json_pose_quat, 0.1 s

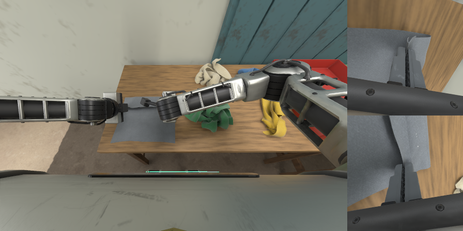R 404 16 833, 59 1 -81, 81 1 59, 2. L 401 221 832, 59 1 -81, 81 1 59, 3. Base. Head 0 60. Camera 107 0 1266, 50 0 -87, 0 -100 0
{"right": {"position": [0.404, 0.016, 0.833], "rotation": [0.216, 0.667, 0.677, 0.223], "gripper": 0.002}, "left": {"position": [0.401, 0.221, 0.832], "rotation": [0.218, 0.668, 0.676, 0.220], "gripper": 0.003}, "base": [0.000, 0.000, 0.000], "head": [0.001, 1.048]}

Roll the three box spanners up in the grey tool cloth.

{"right": {"rotation": [0.214, 0.667, 0.679, 0.218], "gripper": 0.009}, "left": {"position": [0.402, 0.221, 0.832], "rotation": [0.214, 0.670, 0.676, 0.221], "gripper": 0.010}}
